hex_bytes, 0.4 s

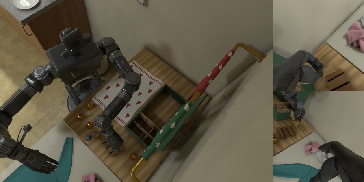R -382 990 69, 0 100 0, 90 0 -44, 96, tips 15 -12 123, 21 106 124, 4 106 125, -13 107 122, -28 104 102. L -58 1119 149, 1 100 0, -61 1 79, 0, tips 15 -40 125, 25 -53 126, 7 -55 125, -10 -41 56, -22 -41 52. Base. Camera 2052, 6 91 41, 100 -7 0

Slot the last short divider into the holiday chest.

8008008008008008000008008008008008008008008008008008008008008008004BC8177D8852802743FFF800800800800800800800800800800800800800800800800800800
